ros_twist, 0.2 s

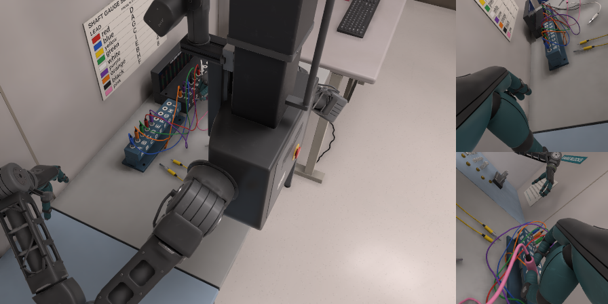R 319 -315 140, 34 30 -89, 23 89 39, 2, tips 18 34 106, 18 57 108, 7 44 63, -10 43 56. L 444 287 226, 0 0 -100, -34 94 0, 96, tips 15 12 123, 21 -106 124, 4 -106 125, -13 -107 122. Base. Camera -211 666 1148, 26 -60 -76, -90 -43 3

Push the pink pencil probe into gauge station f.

right_twist: {linear: {x: 0.040, y: 0.054, z: 0.060}, angular: {x: 0.27, y: 0.49, z: -0.46}}
right_gripper: {position: 0.000}
right_thumb: {thumb_x: 0.000, thumb_y: 0.000, thumb_z: 0.000}
right_index: {index_x: 0.000, index_y: 0.000, index_z: 0.000}
right_middle: {middle_x: 0.000, middle_y: 0.000, middle_z: 0.000}
right_ring: {ring_x: 0.000, ring_y: 0.000, ring_z: 0.000}
left_twist: {linear: {x: 0.000, y: 0.000, z: 0.000}, angular: {x: 0.00, y: 0.00, z: 0.00}}
left_gripper: {position: 0.096}
left_thumb: {thumb_x: 0.000, thumb_y: 0.000, thumb_z: 0.000}
left_index: {index_x: 0.000, index_y: 0.000, index_z: 0.000}
left_middle: {middle_x: 0.000, middle_y: 0.000, middle_z: 0.000}
left_ring: {ring_x: 0.000, ring_y: 0.000, ring_z: 0.000}
cmd_vel: {linear: {x: 0.000, y: 0.000}, angular: {z: 0.00}}
